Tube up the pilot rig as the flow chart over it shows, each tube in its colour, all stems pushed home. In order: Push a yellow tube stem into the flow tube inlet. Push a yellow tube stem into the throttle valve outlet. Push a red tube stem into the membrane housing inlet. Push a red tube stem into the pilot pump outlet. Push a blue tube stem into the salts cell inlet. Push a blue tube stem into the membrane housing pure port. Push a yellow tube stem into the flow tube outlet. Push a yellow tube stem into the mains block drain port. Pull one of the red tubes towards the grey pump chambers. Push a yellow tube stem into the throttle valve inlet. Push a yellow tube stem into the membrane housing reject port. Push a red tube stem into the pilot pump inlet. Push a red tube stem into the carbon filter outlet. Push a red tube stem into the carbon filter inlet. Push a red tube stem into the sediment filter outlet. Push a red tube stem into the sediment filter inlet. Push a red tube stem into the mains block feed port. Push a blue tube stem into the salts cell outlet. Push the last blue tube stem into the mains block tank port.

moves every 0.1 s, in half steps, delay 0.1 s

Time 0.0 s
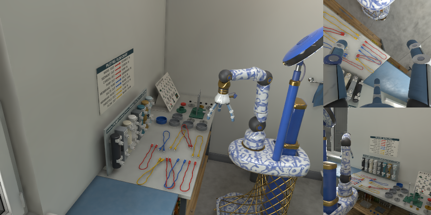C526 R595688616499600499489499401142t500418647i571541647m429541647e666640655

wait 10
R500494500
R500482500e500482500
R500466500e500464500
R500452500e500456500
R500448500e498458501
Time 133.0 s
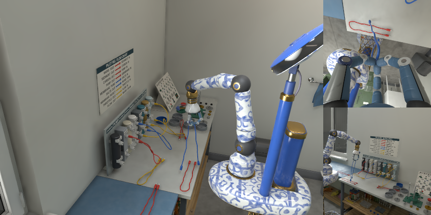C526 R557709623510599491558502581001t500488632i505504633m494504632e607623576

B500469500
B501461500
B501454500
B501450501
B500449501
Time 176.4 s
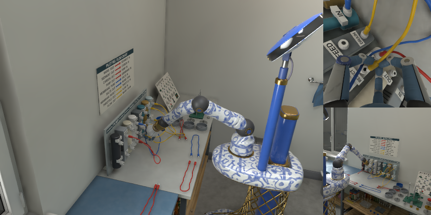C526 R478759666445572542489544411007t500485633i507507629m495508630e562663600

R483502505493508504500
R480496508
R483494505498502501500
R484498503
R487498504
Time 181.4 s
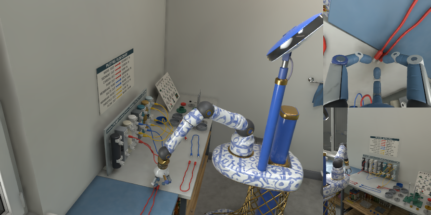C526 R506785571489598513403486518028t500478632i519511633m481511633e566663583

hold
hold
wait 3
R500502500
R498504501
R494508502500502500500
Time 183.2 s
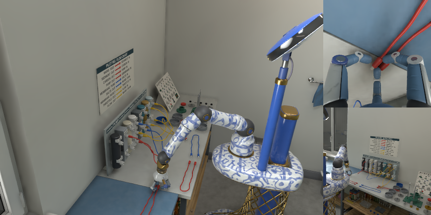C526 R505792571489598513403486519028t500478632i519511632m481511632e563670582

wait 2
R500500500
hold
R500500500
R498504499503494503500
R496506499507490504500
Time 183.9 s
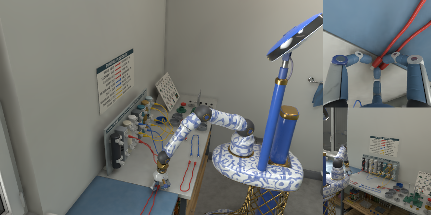C526 R505791571489598513403486519028t500478632i519511632m481511633e563669582

R493506498512486505500
R491502499512486505500
R493498498510488505500
R496496499507492504500t500500501
hold
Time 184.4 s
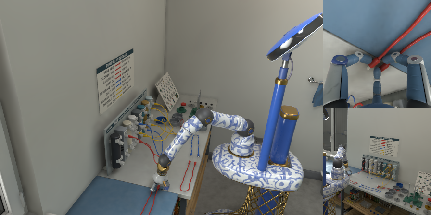C526 R503792571483596520402481507028t500478632i519511632m481511633e565671577

R500498500502498501500
hold
R502498499500500500500
Rt500503500i498499500m502499500
R500504500498502501500t500505500i496497500m504498500
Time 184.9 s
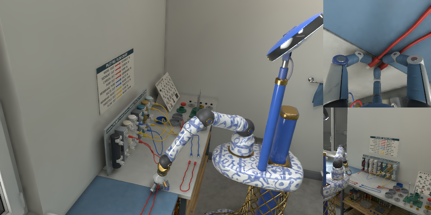C526 R503792571481596522402480504028t500478633i519511632m481511633e566671575

R502510499498504501500
R502510499500504500500t500504500i496497500m504497500
R500510500t500500501i496498500m502499500
R500510500t500497501i496497500m499500500
Rt500502499i494496496m506496496
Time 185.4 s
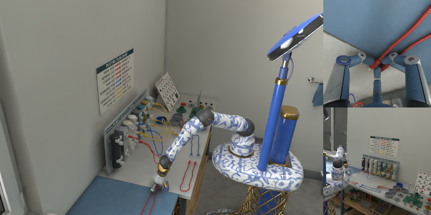C526 R503793571482596522402480507019t500484631i515509633m484509633e565671575

R500506500t500511493i483490485m518489485
Rt500519487i475485474m527484474
R500502500t500522484i474484472m526483471
R500498500i478484477m521483476
R500482500
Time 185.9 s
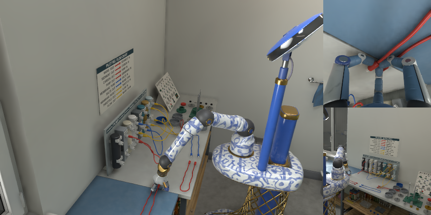C526 R503793571482596522402480506008t500485630i507508628m494508628e565672575

R500460500t500519487i481485482m517485481
R500430500500498500500t500517490i484487486m514486485
R502404499500494500500i483487485m515486484
R513390494503474497500t500519488i482486483m516485482
R524382489509450495500t500521485i479484479m519484478
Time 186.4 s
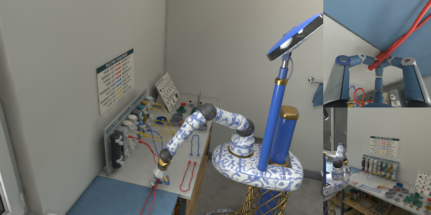C526 R503779571481596521402480504008t500485631i507508629m495509630e570661578

R530382482513432494500t500524482i477483475m521482474
R534382481514422492500t500524481i476482473m522482472
R536382481518416490500
R538382480520414492500t500525481
R539382478521414494500
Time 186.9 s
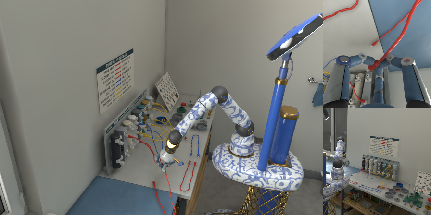C526 R511748566474595518418487445008t500485632i507508630m495509630e585640587

R537384478524414495500
R537384478525414494500
R536384481526414496500i475482472m522481471
R527390500529416498500
R514406527528424502500
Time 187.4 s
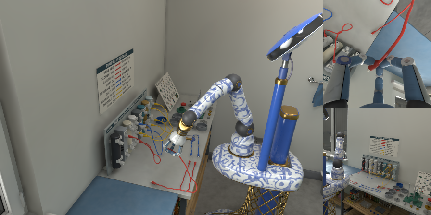C526 R521716561464592513483507402008t500486632i507509630m495509631e604627597

R485458561516456505500
R460512589504490507500
R447544600496512507500
R447550600493518511500
R449552599493520511500
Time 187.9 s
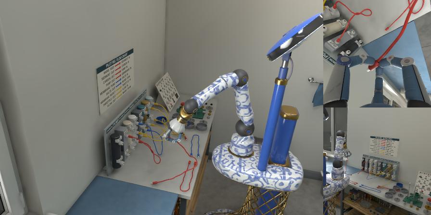C526 R516709578455589512513519403008t500486632i507509630m495509631e612624604

R447554600493520511500
R444558597491520511500
R442562591491518511500
R440570579492516509500
R438582565495512506500
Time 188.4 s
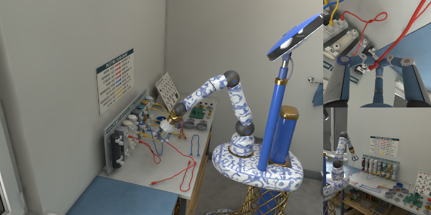C526 R501724603450585513494512401008t500486632i507509630m495509631e600627608

R435594547497508505500
R434600531
R434604522
R434604518
R440598516
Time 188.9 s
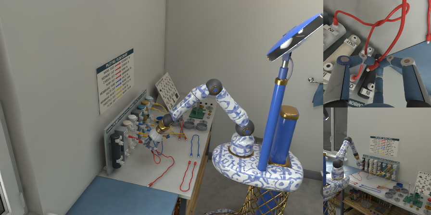C526 R484749615448584514488509401008t500486632i507509630m495509631e577642609

R446588514
R452578513
R457572511
R464558507
R474542504
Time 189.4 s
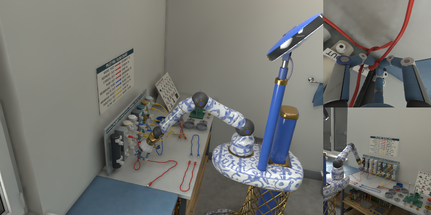C526 R470771620448584514488510401008t500486632i507509630m495509631e561662610

R486524502t500523482i477482474m522481473
Rt500520485i480484479m518483478
Rt500519487i482485482m516484481
hold
hold
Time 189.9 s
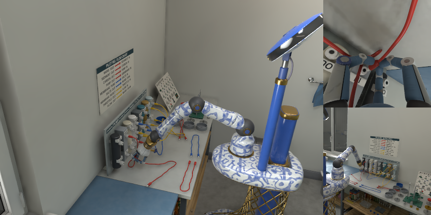C526 R466777620448584514488509401008t500486632i507508631m495509631e558668610

hold
hold
hold
hold
hold
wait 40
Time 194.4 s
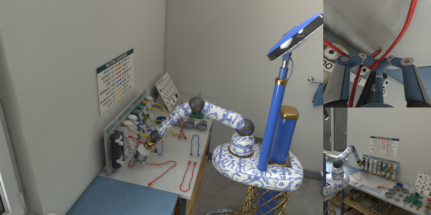C526 R466777620448584514488509401008t500485633i507508631m495509631e558668610

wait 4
R494500502498504501500
R489498503496506501500
R487498504494506500500
R487498506496506499500
R487498506498504501500
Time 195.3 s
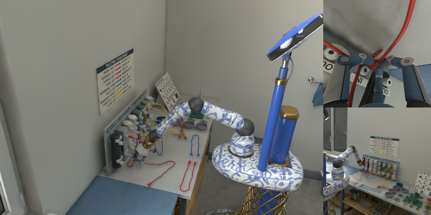C526 R464777621448584514484506402008t500485633i507508631m495509631e557670612

R487498504
R487500504
R487498504
R490494503
R492488502498500501500t500522484i479484478m518483478
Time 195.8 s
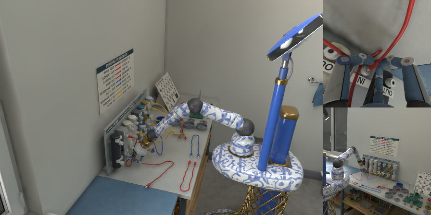C526 R461777622448584514483506402008t500485633i507508631m496509631e556672614

R490482503496506499500t500524481i477483474m520482474
R486476502493510496500t500526479i475482471m522481470
R476478503491510497500
R468484505491510497500
R464488507
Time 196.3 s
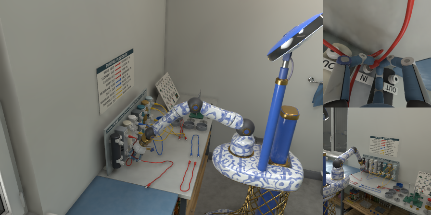C526 R460774622452586513476501403008t500485633i508508631m497509631e556673617

R464492507498502501500
R464494507i473482471
hold
R477498501
hold
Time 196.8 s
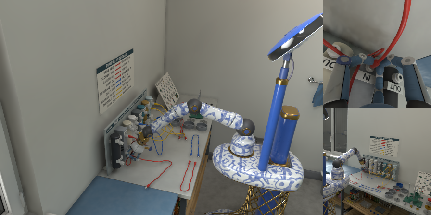C526 R458774622453587513473500404008t500485632i510508630m498509630e555676619

R479496500i473482472m520482471
R491496497t500518486i481487482m513486481
R502496493t500502496i498497496m496496495
R506492492t500490500i512505502m482505502
R508484493t500489500i514506503m481506502
R517472493t500490500i515507504m481507503
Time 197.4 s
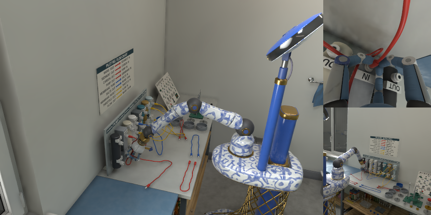C526 R458774622452587513474500404012t500481632i510507629m493509629e556673618

R521462494t500495500i507503501m491503501
R525454494t500499500i503501500
R529444493t500501500m500499500
R534434490
R540426486
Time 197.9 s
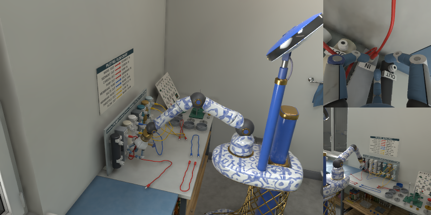C526 R464764620452587512474499403038t500473633i523513632m476514632e561663618

R547410484
R554398484
R559392480503496495500
R559396474504488493500
R551414453507466483500
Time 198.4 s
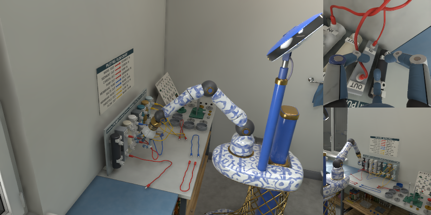C526 R477740616452587512475500403038t500473632i523513632m477513632e576643616

R538444432513444473500
R522502420512430469500
R511560419510424470500
R505590427505426475500
R505600434502432480500
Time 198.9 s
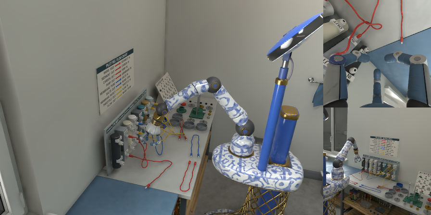C526 R486733599467595501526510404038t500473632i523513632m477513632e578642620

R508604437499436484500
R506606438496436487500
R505606440495438489500
R504608444493442490500
R506606456494456494500
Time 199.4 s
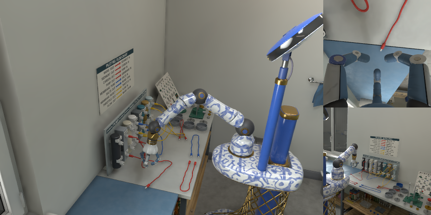C526 R488762581486598487577502437038t500473632i523513632m477513632e562663623

R504602472495472497500
R502580487498486499500
R501554496
R500526500
R501508502
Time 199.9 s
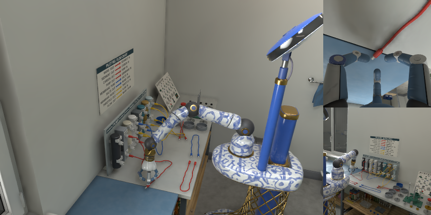C526 R489785574495598481590497457038t500473632i523513632m477513632e553682621

hold
hold
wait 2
R500500500t500505500i496498500m504498500
R502504501500498500500
R503506503502496499500t500502499i497499499m502498499
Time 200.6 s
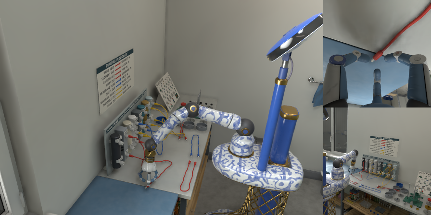C526 R489786574494598481590497457036t500474632i523513632m478513632e553682621

R503506503502494499500t500508495i488493492m512493492
R502506501502494499500t500500499i497498499m503498499
R503508503504496499500t500507497i490494495m510494495
R505508503504496499500t500497503i505503504m495503504
R505508503502496499500m495503504
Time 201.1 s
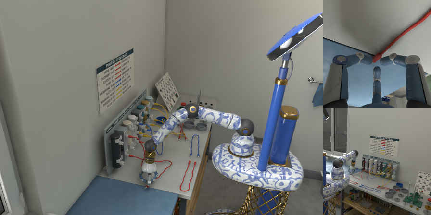C526 R490788575496598483592497461019t500481630i514508629m486508629e553684621

R503508503502496499500
R501508502i503502502
R500510500
R500510500
R500510500
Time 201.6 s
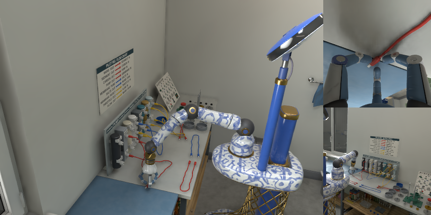C526 R491791575497599484593497463027t500478632i519511632m481511633e552685620

R500508500
R500506500
hold
hold
hold
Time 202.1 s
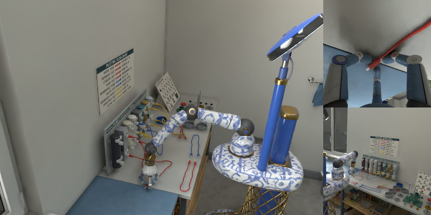C526 R490793575497599484593497463028t500478632i519511632m481511633e552687620

Ri501500500
hold
R500502500500502500500t500506500i496497500m504498500
R500506500499506498500t500505500
R499508498499508498500t500505500m505497500
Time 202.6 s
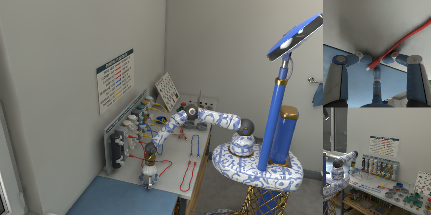C526 R491793575496599484593497463026t500479632i519511632m482511633e552687620

R501508498t500501500i496498500m505497500
Rt500498500i496498501m500500499
Rm499500500
Rt500499500i497498501
R500504500i497498501m499500500
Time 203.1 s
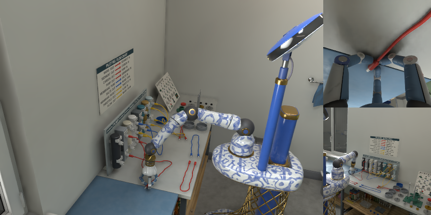C526 R491794575497599484591497459018t500481632i512507632m485509633e552687619

R500502500i497498501
Ri497498501
R499490498i497498501
R499470498t500505498i495497497m506496496
R498440501501502502500t500515491i484490485m518490486
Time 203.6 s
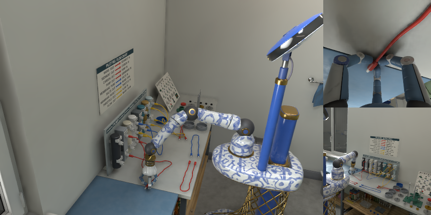C526 R491793575497599484591496459016t500481633i509506633m484509633e552687619

R497408505501508504500t500517490i482489482m520488484
R488406516505530509500t500516490i484489484m518488485
R473426535510566518500t500517489i484489483m518487484
R460446548508592527500t500519487i481488480m520486481
R457464551502598535500t500522484i478486475m523484476
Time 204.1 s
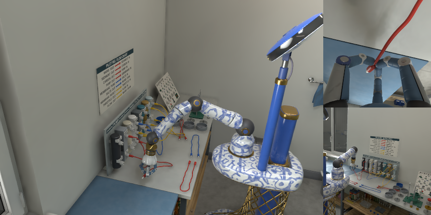C526 R487773579486598490578505438004t500486631i503503629m492507629e558669618

R453478552496598541500t500523482i477486473m524484474
R449488553489596545500t500523481i477485472m524483473
R438506550488580541500t500524480i476485471m524483472
R425534542490550528500
R424552532495526516500i476485470m525483471
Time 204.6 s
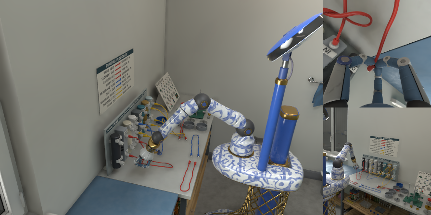C526 R472768593452587511500512401002t500487632i503503630m493507630e563660599

R442550522
R468532512m525482471
R487516504501500502500t500524480
Rt500524479i475485469
hold
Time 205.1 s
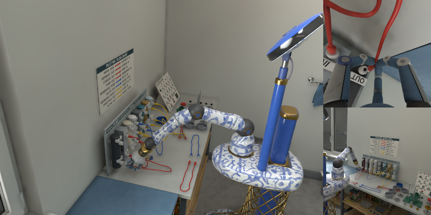C526 R459777599448584514487509401002t500487632i503503630m493507631e556674598

Rt500525479i475484469m525482470
hold
hold
Rt500525478i475484468
hold
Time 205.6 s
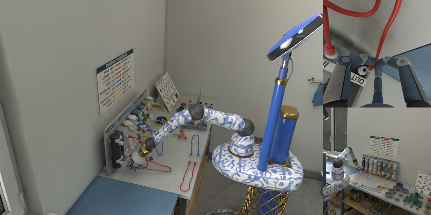C526 R459777598447584514487509401001t500487633i502503631m494507631e556675598

hold
hold
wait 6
R503496503494510502500
R504496507489518503500
R498496507490514503500
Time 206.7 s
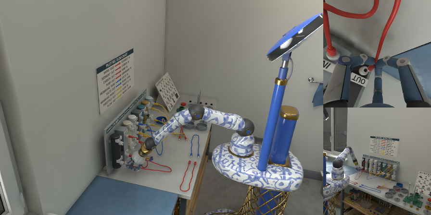C526 R460777599447584515483506402001t500487633i502503631m494507631e556674598

R491498505
R489500503
R489500503
R488494502
R487486498500500500500m525482469
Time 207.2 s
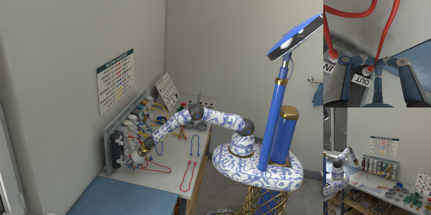C526 R458777600448584514478503402001t500487633i502503631m494507631e556675599

R486480496498504499500
R484476495493510496500
R482484495490512495500
R482488497491510497500
R483490499
